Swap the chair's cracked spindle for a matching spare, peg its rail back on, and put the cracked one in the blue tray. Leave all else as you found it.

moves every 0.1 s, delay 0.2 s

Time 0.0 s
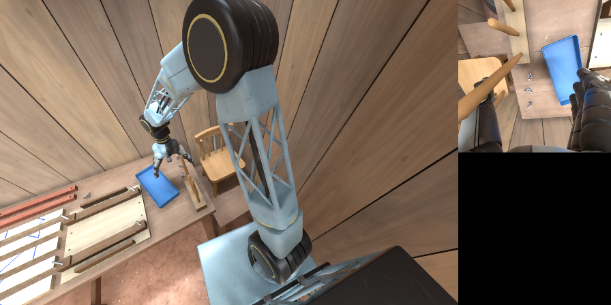C547 R429660375500600500406500465152t500408676i530590678m500590678r470590678e502519321

hold
R504495503
R510487508
R514483511
R514485511
R510491508
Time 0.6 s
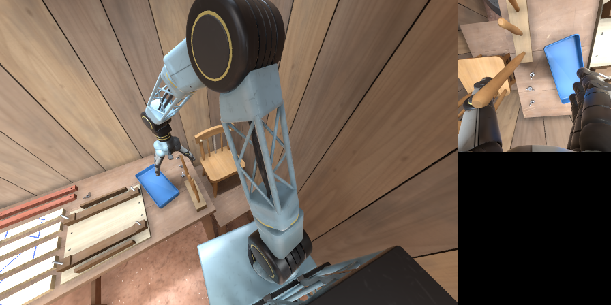C547 R433656378500600500406500465152t500408676i530590678m500590678r470590678e505518319

hold
hold
hold
hold
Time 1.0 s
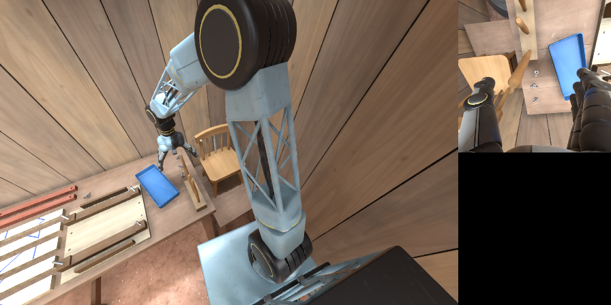C547 R435654380500600500406500465152t500408676i530590678m500590678r470590678e507517319

Ri500507497r500507497
Ri500517491r500517491
Ri500523487r500523487
Ri500522486r500522486
Ri500516489r500516489
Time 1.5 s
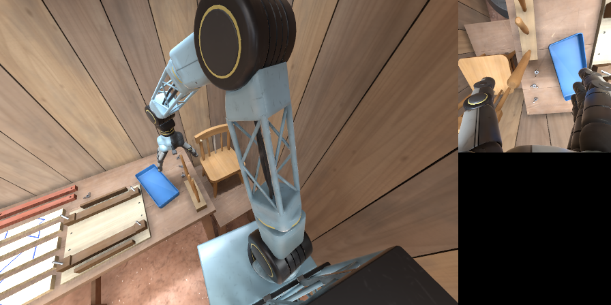C547 R435654380500600500406500465152t500408676i530600674m500590678r470600674e507517319

Ri500511492r500511492
Ri500507495r500507495
Ri500505496r500505496
R501499501500501501500t500502500i500503497m500498500r500503497
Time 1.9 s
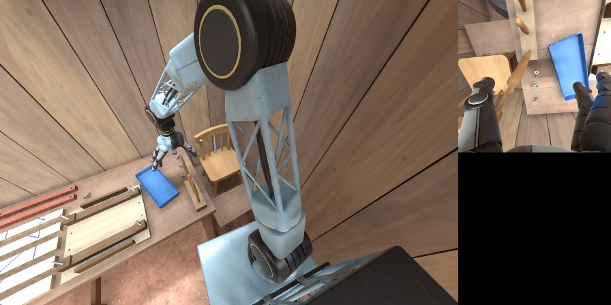C547 R435654380500600500406500465152t500407676i530620660m500590678r470620660e507517319

R505498505502505503500t500506500m500495500
R511497510504510506500t500509500m500492500
R517496515505516509500t500510500m500490500
R522496519506520512500t500510499m500490499
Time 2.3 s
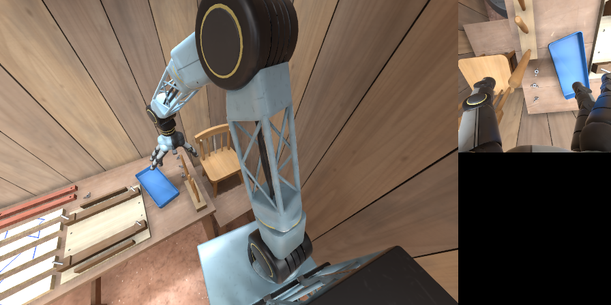C547 R437653381497600502405498469152t500411676i530624657m500586679r470624657e509515317

R523495522507522513500t500509499m500489499
R523495522508523514500t500507500m500489500
R524496523508523514500t500506500m500489500
R525498524508523514500t500506500m500489500
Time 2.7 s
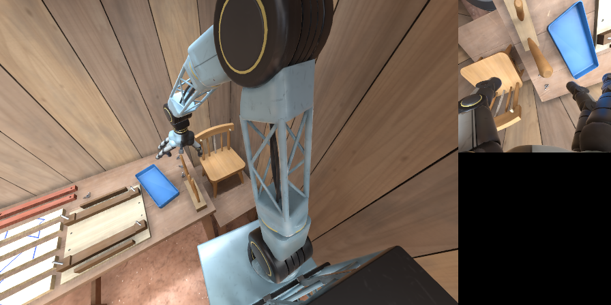C547 R444652389484598512401485494129t500422676i530624657m500575678r470624657e515513312

R525500524508524513500t500507500m500489500
R525501523508524513500t500508500m500489500
R524501523508523513500t500508499m500488500
R524502524509524513500t500509500m500488500
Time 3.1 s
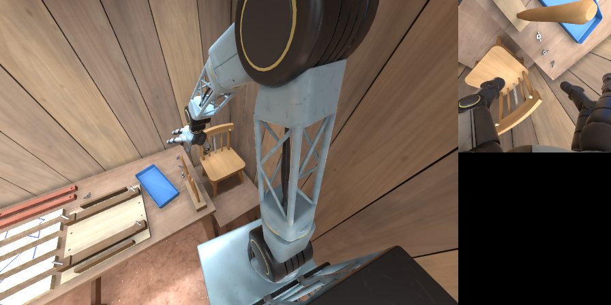C547 R455651400472590533412462528107t500430676i530624657m500560678r470624657e522510306

R524504525509524513500t500509500m500488500
R524505525509523513500t500509500m500488500
R527506527509523513500t500509500m500488500
R528508528509524512500t500509500m500488500
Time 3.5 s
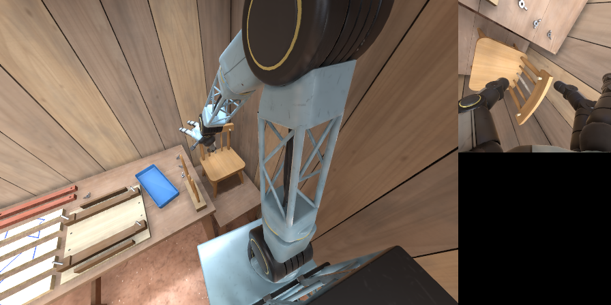C547 R466652411471579554435442550084t500439676i530624657m500546678r470624657e523510308

R527510529510524511500t500509500m500488500e493509526
R527512529511524511500t500510500m500488500e491512532
R529514531512524511500t500511500m500495500
R527517531513523510500t500512500m500495500
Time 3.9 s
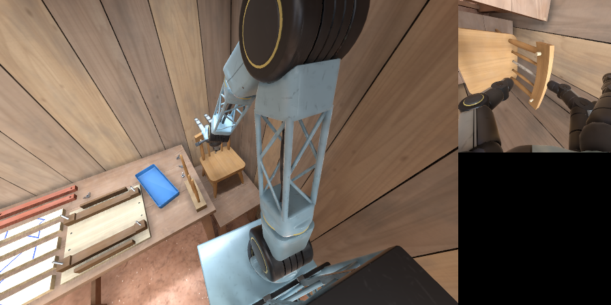C547 R476654422478568570463428558063t500447676i530624656m500534678r470624656e522512314

R527521531514523509500t500512500m500497500
R527523531514522508500t500512500
R527525530515521507500t500512500m500498500e472537552
R526525529516519506500t500504499i500500501m500494499r500500501e464541548
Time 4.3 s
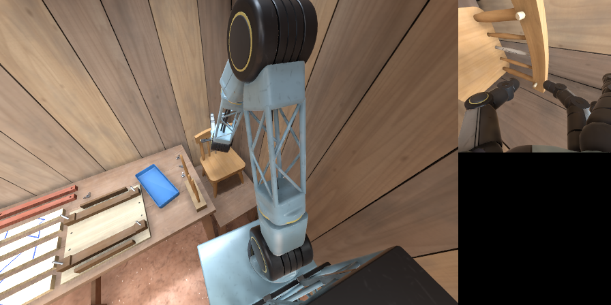C547 R491661437499550587498413550041t500461676i530624656m500526678r470624656e514523337

R524525528516518505500t500501500m500499500e464545546
R523524527515517504500t500502500e471547546
R520521523513515503500t500505500i500499501r500499501e479543539
R514516518510511502500
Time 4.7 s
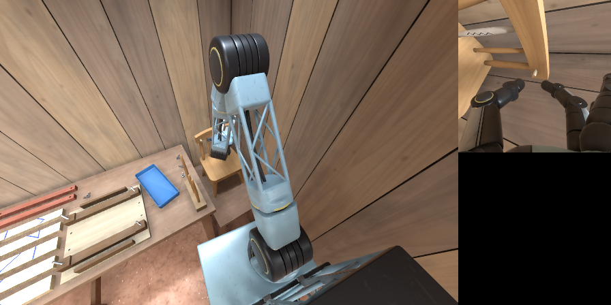C547 R503671449520531593517406528031t500468676i530625656m500523678r470625656e503541356

R506509510507507501500t500508498i500499501m500488496r500499501
R502504504t500516494i500495504m500475490r500495504
Rt500501500i500500499m500502500r500500499
Rm500511504
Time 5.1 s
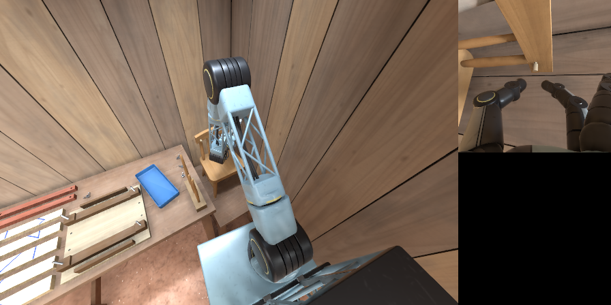C547 R508676456533520592523404513021t500474675i530624657m500519676r470624657e498550364

Rt500493503i500504497r500504497
hold
hold
R496499507m500501500
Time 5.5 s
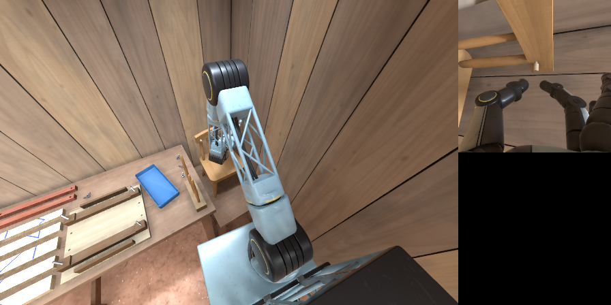C547 R509676456533520592523403512025t500475675i530625656m500523678r470625656e498551364

R493498513
R493498514500501500500
R494499511t500501500m500497500
R494500509m500497499
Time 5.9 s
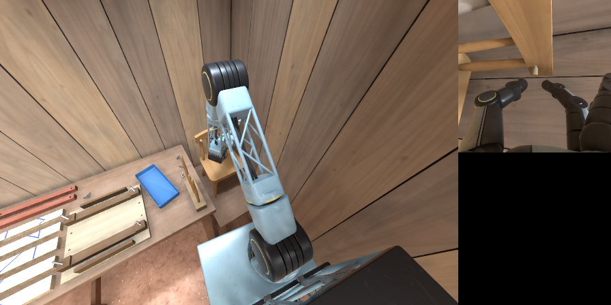C547 R507676459533519592523403512027t500474676i530625657m500525678r470625657e498551365

R494500508t500506498i500498502m500491497r500498502
Rt500502500i500499500m500498500r500499500
R499500501t500503499m500495499
Rt500506498i500496504m500490497r500496504
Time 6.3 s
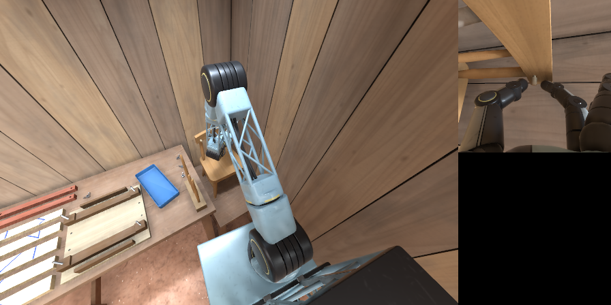C547 R504675463534519592523403512020t500476675i530624657m500519677r470624657e497552365

Rt500511497i500494505m500483494r500494505
Rt500512496i500493505m500483493r500493505
Rt500511496i500492506m500485494r500492506
Ri500492506r500492506
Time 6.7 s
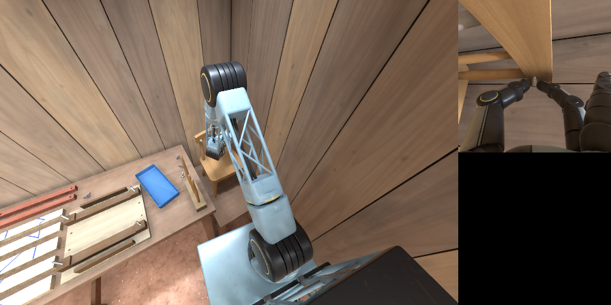C547 R504676463534520592523403512008t500481674i530618663m500512675r470618663e497552365

Ri500492505r500492505
Ri500494504m500485494r500494504
Rt500511497i500498501r500498501
Ri500496502r500496502
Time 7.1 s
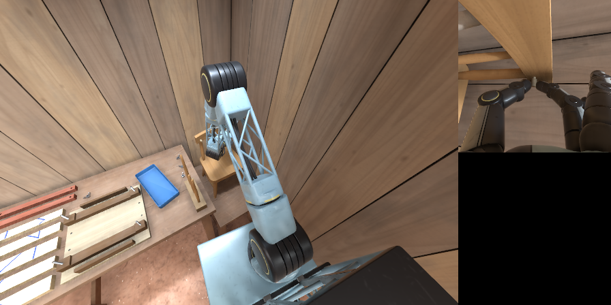C547 R504675463534520592523403512007t500482674i530607670m500512675r470607670e497552365

R501500499
R504500494t500511496i500496502m500483493r500496502
R507500489i500496502r500496502
R508499485t500511496i500496502r500496502
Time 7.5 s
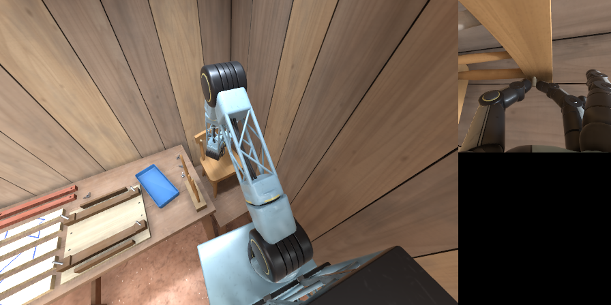C547 R505676463533520592523403512007t500482675i530603673m500512676r470603673e497552365

R509500485
R509500485i500496502r500496502
R509500486
R509500485
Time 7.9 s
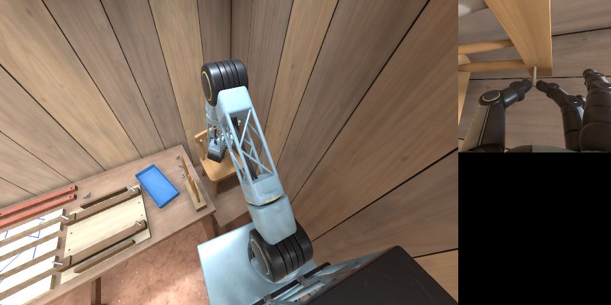C547 R508676457533520592523403512007t500482675i530599675m500512676r470599675e498550364

R508502485500501502500
R505507488502502506500
R501514491504503511500
R496522493505503516500
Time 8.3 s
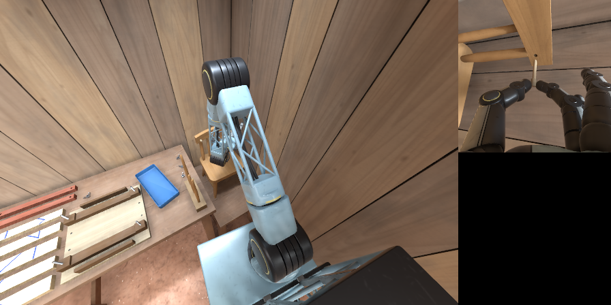C547 R511676450533520592525404512007t500482675i530597676m500512676r470597676e499550364

R493526494506504521500
R490529494505505524500
R488531494502505526500
R487533492497502526500
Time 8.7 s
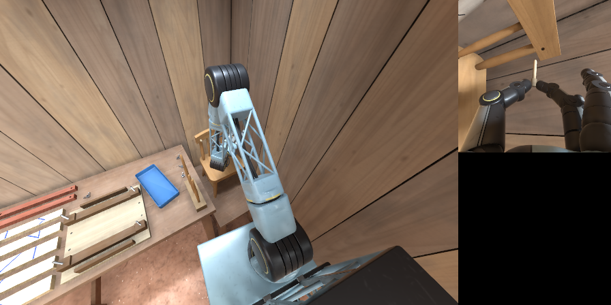C547 R509686447533521592550413502006t500482675i530597676m500512676r470597676e500558371

R488533492491500524500
R489530494485497521500e535491504
R490526495480495518500
R493522495477492515500
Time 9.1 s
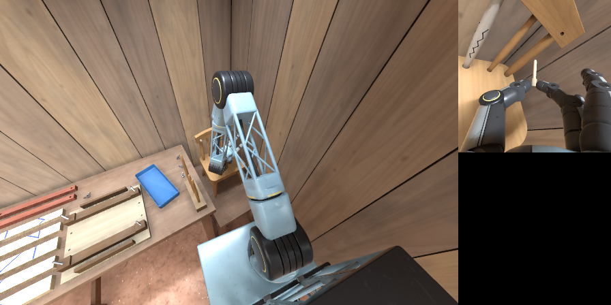C547 R504700444526538589578437504006t500482675i530597676m500512676r470597676e509559375

R494519495476490512500
R495517496475490511500
R494516497475490510500
R495514499478490509500
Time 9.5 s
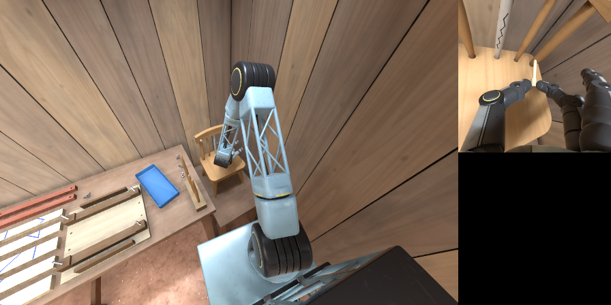C547 R500710442507567574587460529006t500482675i530597676m500512676r470597676e525552373

R497514499481491508500
R498515499486494506500
R498516499491496504500
R498515500t500509496i500499500m500486494r500499500
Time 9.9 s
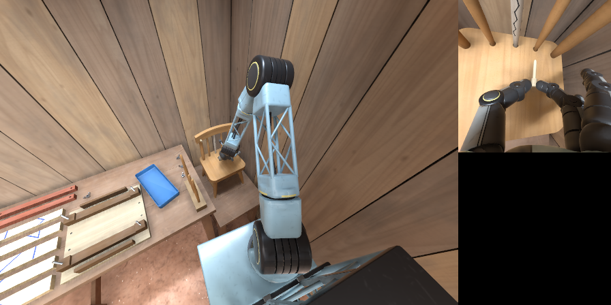C547 R498717441492584553587480546006t500482675i530597676m500512676r470597676e533551372

R499513500t500505498i500498500m500492497r500498500
R500507500t500504499m500494498
Ri500499500r500499500
hold
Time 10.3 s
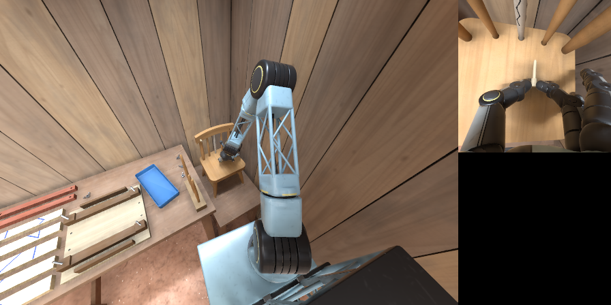C547 R496724440487588546586486550007t500482675i530595676m500512676r470595676e536556377

R500500500
Rm500495498
Rt500501499m500498499
Rt500499500m500501500
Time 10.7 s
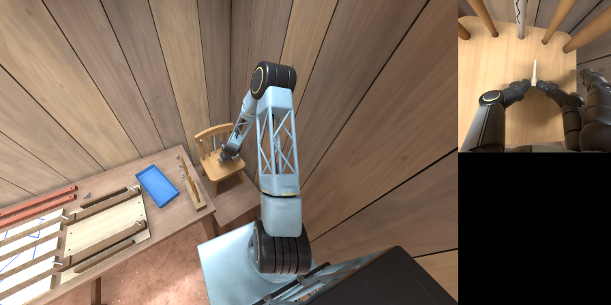C547 R497724440487588546585486550008t500481675i530595676m500513676r470595676e537556377

hold
Rt500499500m500501500
Rt500499500m500501500
Rt500496500m500503500
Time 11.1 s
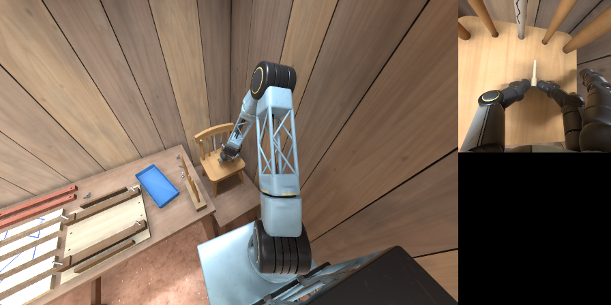C547 R497724440487588546585486550010t500480675i530595676m500514677r470595676e537556377

Rt500496500m500504500
Ri500510495m500505500r500510495
Ri500513493r500513493
R500498500i500512494r500512494
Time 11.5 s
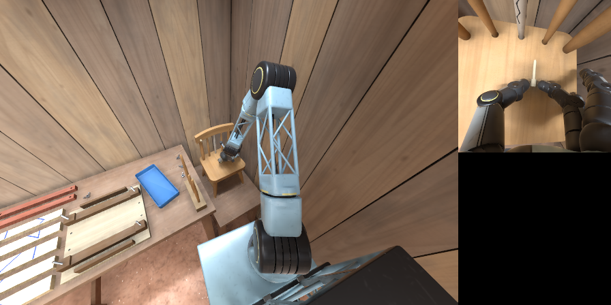C547 R497724441487588546585486550015t500478675i530595676m500516677r470595676e537556377

R500489499499499500500
R500479498498499501500t500498501i500509495m500503501r500509495
R498473496492499501500t500497500i500512492m500504501r500512492
R495472494486498502500i500513491r500513491
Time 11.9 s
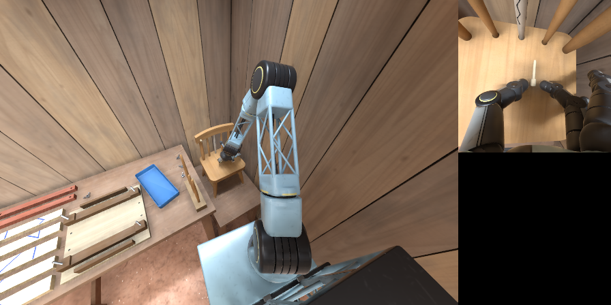C547 R497722440486588546585487551020t500476675i530607670m500520677r470607670e536554375

R491474492483497503500t500498500i500510492r500510492
R492480491481497504500i500506495m500502500r500506495
R493484491479496504500i500503497r500503497e481496494
R491484489476496505500i500503497r500503497e499503503
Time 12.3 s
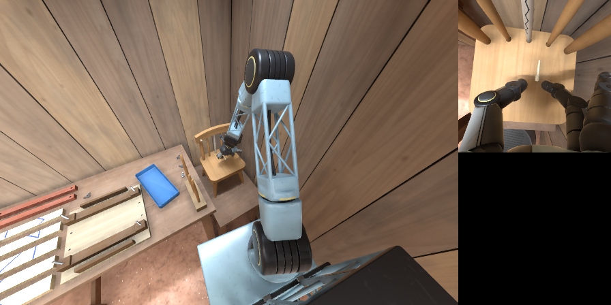C547 R494710437481594528584501555026t500474676i530621660m500523678r470621660e524543365

R490482487475497507500e509508509
R486478487475498511500i500504496r500504496e515511513
R481474487476500514500e521513515
R477471489481504519500e530509511
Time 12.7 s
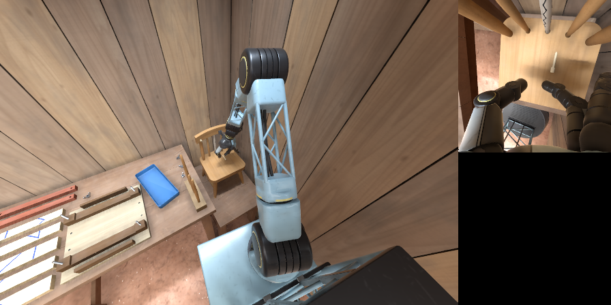C547 R490702431471596495580527554028t500473676i530621660m500525678r470621660e526545367

R474470492488509523500
R473471496497513524500
R474474499503515524500
R476478501508517522500
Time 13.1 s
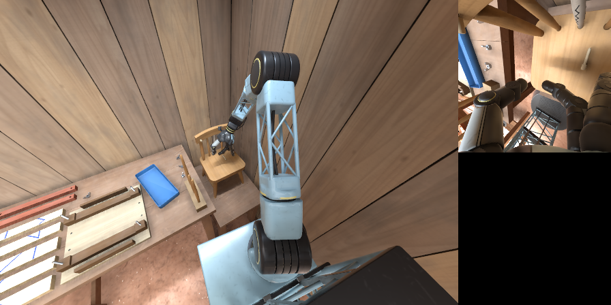C547 R481692427449584478573555540028t500473676i530622660m500525678r470622660e536546369

R478481504510518519500
R481483503510516516500
R485487502509514514500
R488490502508513512500
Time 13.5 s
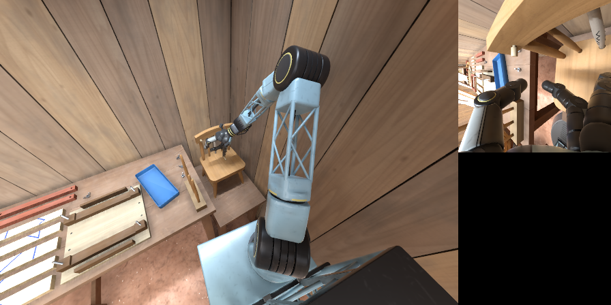C547 R468680429423563504561573531028t500473676i530622660m500525678r470622660e558545365

R490492502507511510500
R491493501505508508500
hold
R498499500501502502500
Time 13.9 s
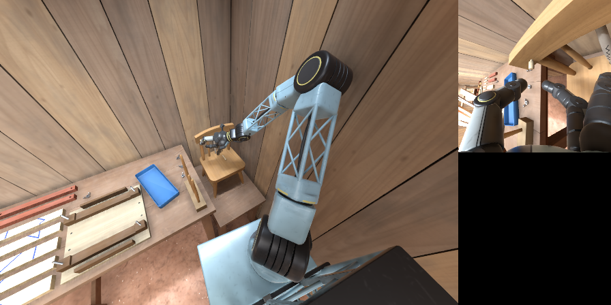C547 R463676430417550523555578530028t500473676i530622660m500525678r470622660e572550365

hold
hold
hold
R501501500e493497500
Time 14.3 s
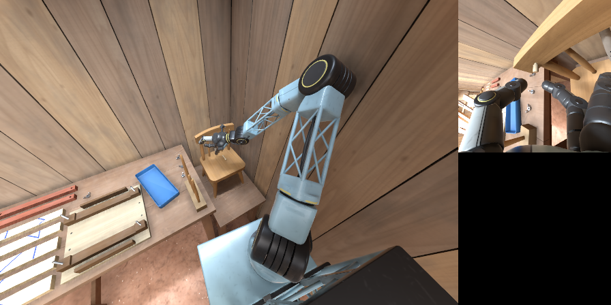C547 R462675430416547526554579530028t500473676i530622660m500525678r470622660e574551365

Re484492499
Re478489498
Re476489498
Re476489497
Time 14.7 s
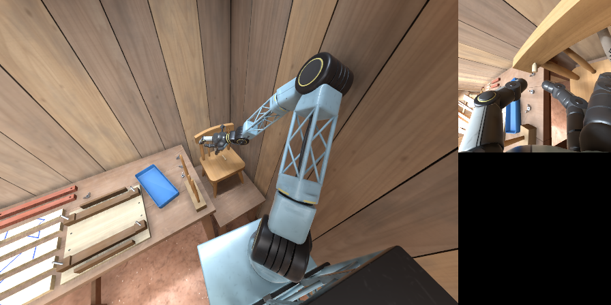C547 R462675430416547526553579530028t500473676i530622660m500525678r470622660e568548365

Re476490497
Re476491497
Re477492498
Re477493498
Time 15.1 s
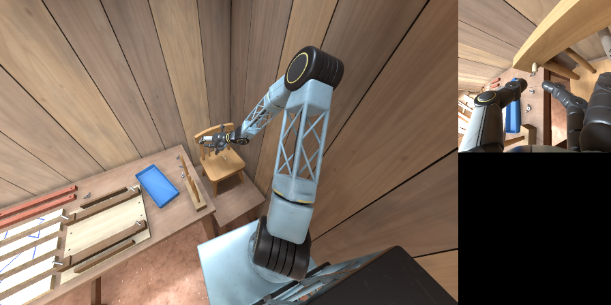C547 R462675430416547526553579530028t500473676i530622660m500525678r470622660e558544364

Re477493497
Re477494497
Re478495497
Re478495497
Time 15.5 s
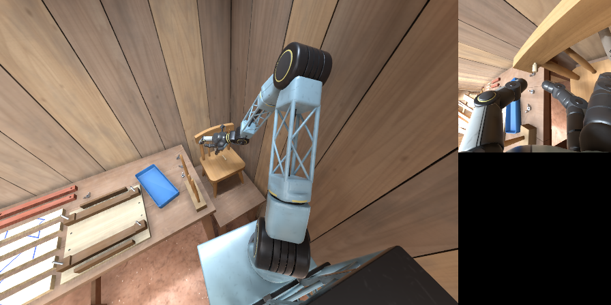C547 R462675430416547526554579530028t500473676i530622660m500525678r470622660e551542363

Re478495497
Re478496498
Re482497498
hold
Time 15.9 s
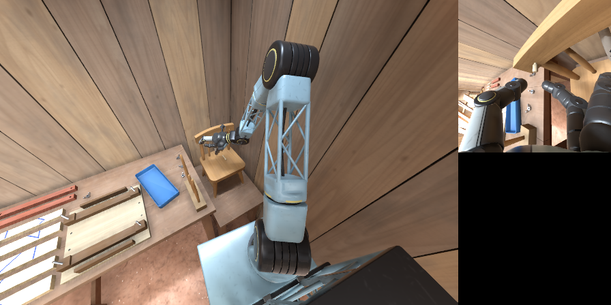C547 R462675430416547526554579530028t500473676i530622660m500525678r470622660e539540362

hold
R497500506
R493500511
R492500513500499500500
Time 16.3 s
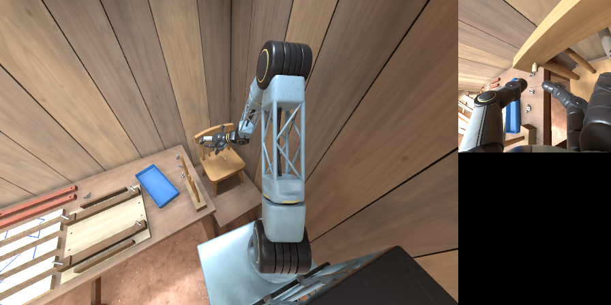C547 R462675431416547526554579530028t500473676i530622660m500525678r470622660e537540362

R494499511t500501500i500503497m500499500r500503497
R495500510t500504500m500496500
R495501509t500503499i500502498m500495499r500502498
Rt500508497i500499500m500488496r500499500
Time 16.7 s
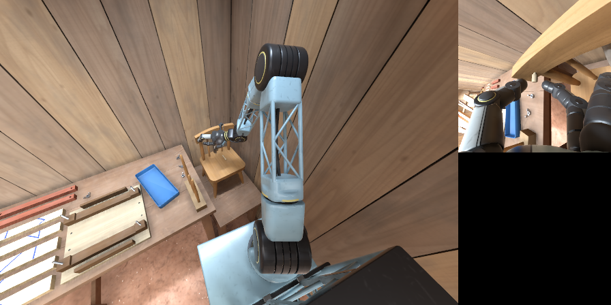C547 R459675436416547526553579530027t500474676i530622660m500524678r470622660e536542364

Rt500513496i500496503m500481493r500496503
Rt500513496i500493505m500482493r500493505
Rt500508498i500493505m500491497r500493505
R499500502t500509497m500489496
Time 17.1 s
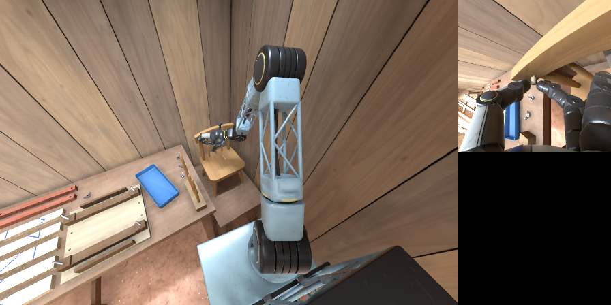C547 R458675437415547525553579531006t500482673i530613667m500512674r470613667e535543365

Ri500499500r500499500
Rt500509497m500487495
Ri500503498r500503498
hold
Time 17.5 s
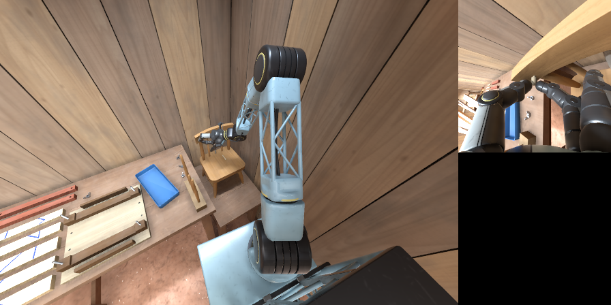C547 R458675437416547526553579530005t500483673i530604673m500512674r470604673e535542365

Rt500509497i500505497r500505497
R500500500m500487495
hold
hold
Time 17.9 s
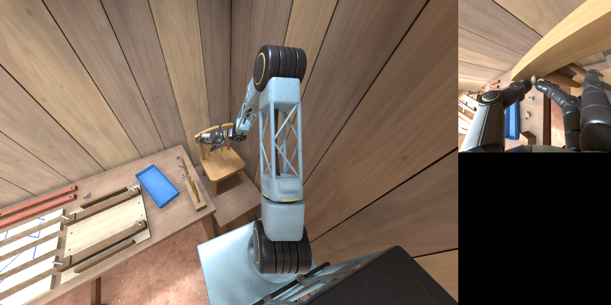C547 R459675437416547526553579530005t500483673i530605672m500512674r470605672e535542365

hold
Rt500509497
Rt500504499m500494498
Rt500499500m500500501
R497501501m500501500
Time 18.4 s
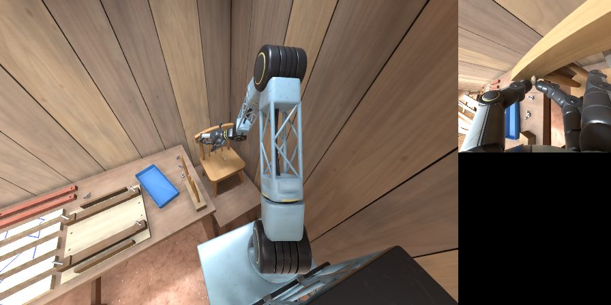C547 R459675437416547526553579530005t500483674i530608670m500512675r470608670e535542365

R496501501t500496502i500507495m500505503r500507495
R496501501t500501500i500515488m500496499r500515488
Rt500506499i500510492m500487495r500510492
Rt500510497i500502498m500481492r500502498
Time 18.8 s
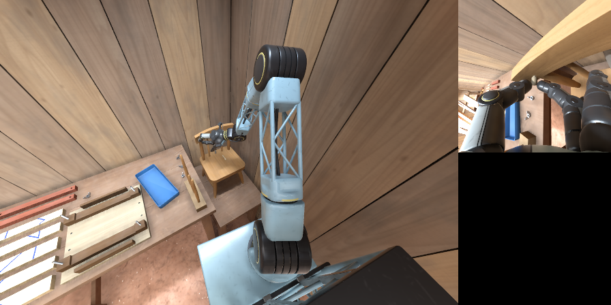C547 R458675437416547526553579530009t500483673i530613667m500516677r470613667e535542365

Ri500496503r500496503
Rt500510497i500496503r500496503
Ri500498501r500498502
Ri500499501r500499501
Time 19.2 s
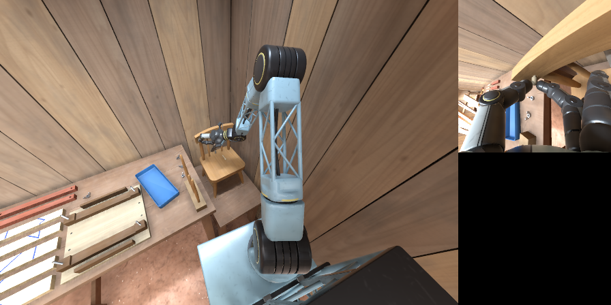C547 R458675437416547526553579530006t500484674i530611669m500513676r470611668e535542365

hold
hold
R500500500
hold
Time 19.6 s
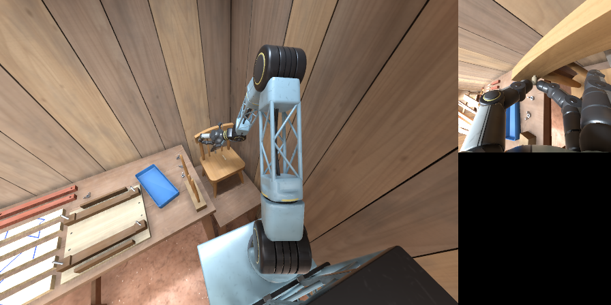C547 R458675437416547526553579530005t500484674i530607671m500513676r470609670e535542365

hold
hold
hold
Rt500505498i500501500m500490496r500501500
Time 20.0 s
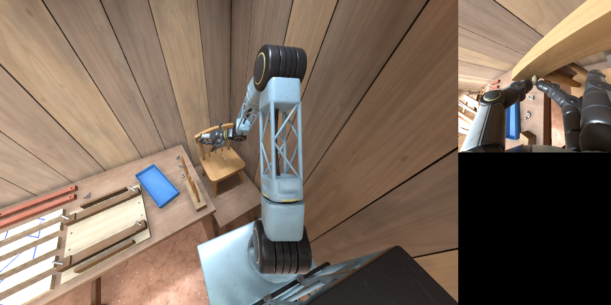C547 R459675437416547526553579530005t500485674i530607671m500513676r470608671e535542365

Rt500501500m500499500
Rt500499500m500501500
Ri500500501r500500501
Rt500498500i500500501m500500499r500498502
Rt500498500i500499501m500500499r500499501
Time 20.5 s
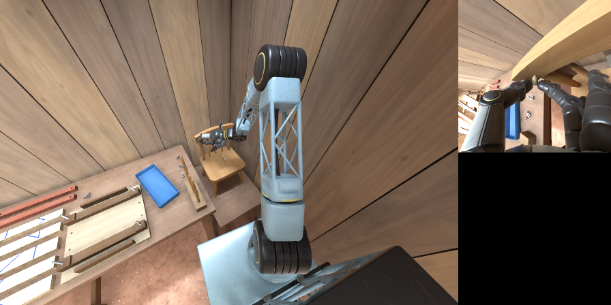C547 R458675437416547526553579530008t500484674i530607671m500516677r470608670e535542365

Rt500497501m500501500
Rt500497501r500501499
R498501501t500496501
R496503501
R495503500t500494503i500518486m500500502r500520485
